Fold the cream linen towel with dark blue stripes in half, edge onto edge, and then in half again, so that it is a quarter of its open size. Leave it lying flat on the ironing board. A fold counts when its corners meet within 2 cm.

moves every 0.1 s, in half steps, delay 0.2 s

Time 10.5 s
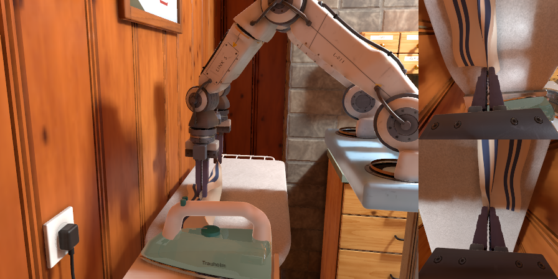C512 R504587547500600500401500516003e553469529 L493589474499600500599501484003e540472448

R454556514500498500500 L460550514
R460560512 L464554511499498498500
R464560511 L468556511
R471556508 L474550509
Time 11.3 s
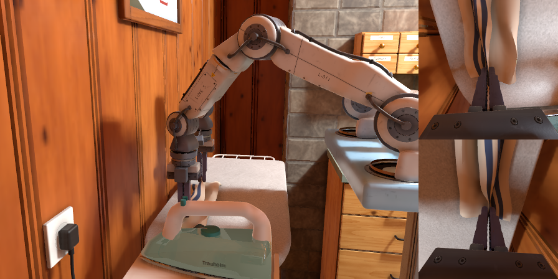C512 R492604551500600500401500515003e540487534 L482605478500600500599500485003e528489453

hold
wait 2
R500500500500498500519 L502502499500500500519
hold
hold
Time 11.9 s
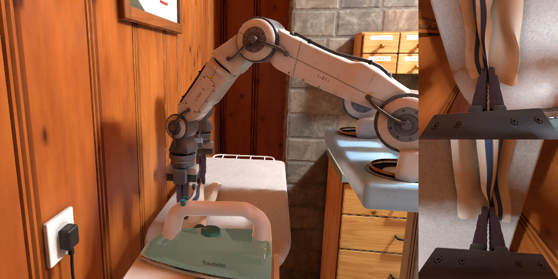C512 R491606551500600500401500515003e539489534 L482605479500600500599500485003e528490453

L500500500
R492500501500500500524 L492500501500500500524
R476500504 L476500504
R462498505500500500520 L462500505500500500520
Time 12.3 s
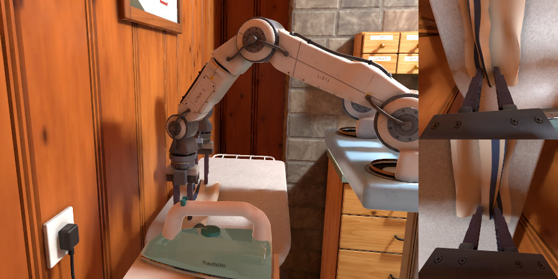C512 R491606551500600500401500514022e539489534 L482606479500600500599500485022e528490453

R450498507 L450498507
R448496508 L447496506
R450494507 L449494505
R466478506 L465478504
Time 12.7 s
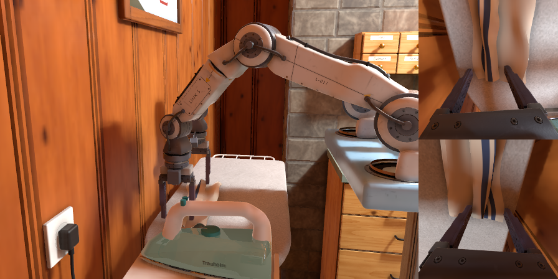C512 R486606552500600500401500514066e537492534 L477606479500600500599500485066e526494453

R490452501 L490450501
R516430498 L517430500
R540422494 L541422496
R544438493 L545438495
